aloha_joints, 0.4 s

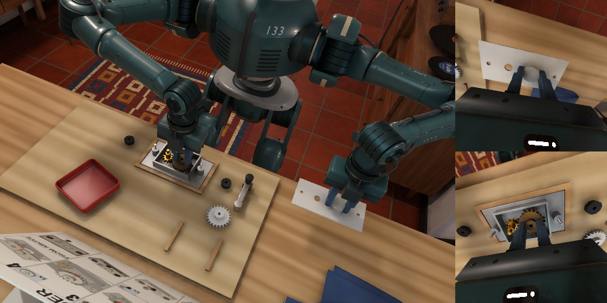R joints 103 23 -104 106 -81 79 -99, 401 -43 50, 0 0 -100, 0 100 0, 21. L joints 110 73 -101 114 98 -95 40, 394 344 111, 0 0 -100, -1 100 0, 30. Torso joints 359. Base. Camera 875 207 737, -62 -17 -77, -39 91 11
[1.918, 1.281, -1.756, 1.982, 1.718, -1.665, 0.706, 0.28, 1.798, 0.393, -1.813, 1.856, -1.409, 1.372, -1.720, 0.19, 0.359, 0.000, 0.000, 0.000]

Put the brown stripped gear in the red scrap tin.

[1.919, 1.281, -1.756, 1.981, 1.719, -1.665, 0.706, 0.00, 1.814, 0.389, -1.822, 1.853, -1.394, 1.365, -1.725, 0.00, 0.359, 0.000, 0.000, 0.000]
